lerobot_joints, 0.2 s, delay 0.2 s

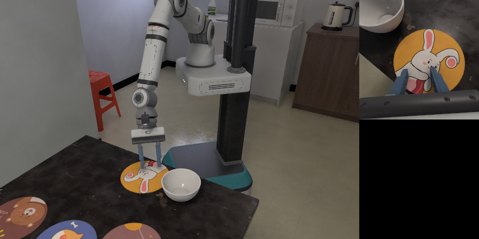R joints -54 57 93 96 19 55, 405 597 763, 3 60 -80, 100 -4 0, 44. Torso joints 491. Camera 478 1350 1358, -19 -85 -49, -97 22 0
{"j1.pos": -53.9, "j2.pos": 57.5, "j3.pos": 92.8, "j4.pos": 96.1, "j5.pos": 19.3, "j6.pos": 55.4, "grip.pos": 40, "t1.pos": 491.4}

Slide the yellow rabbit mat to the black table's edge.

{"j1.pos": -54.1, "j2.pos": 56.6, "j3.pos": 93.4, "j4.pos": 97.3, "j5.pos": 19.6, "j6.pos": 55.0, "grip.pos": 41, "t1.pos": 491.3}
